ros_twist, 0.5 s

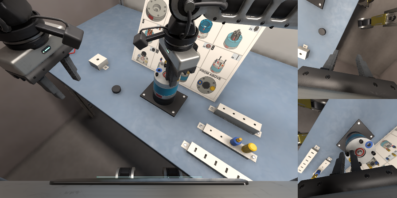R 372 -66 147, 0 0 -100, 94 33 0, 16. L 313 199 195, 0 0 -100, -93 36 0, 50. Base. Head 0 57. Camera 110 0 447, 54 0 -84, 0 -100 0

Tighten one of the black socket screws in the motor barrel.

right_twist: {linear: {x: 0.001, y: 0.000, z: 0.000}, angular: {x: 0.00, y: 0.00, z: 0.00}}
right_gripper: {position: 0.014}
left_twist: {linear: {x: 0.000, y: 0.000, z: 0.000}, angular: {x: 0.00, y: 0.00, z: 0.00}}
left_gripper: {position: 0.050}
cmd_vel: {linear: {x: 0.000, y: 0.000}, angular: {z: 0.000}}
head: {pan: 0.00, tilt: 0.00}
